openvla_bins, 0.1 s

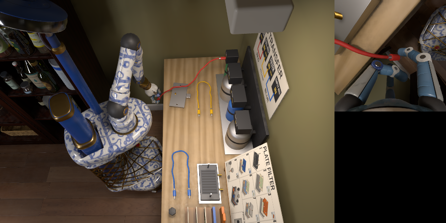R -55 -99 1700, 47 41 78, -86 40 31, 41, tips 0 28 102, 25 14 146, -25 14 146. Base. Camera 2154, -7 -50 -86

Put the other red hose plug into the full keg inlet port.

128 128 129 129 129 129 73 128 128 128 128 128 128 128 128 128 128 128 128
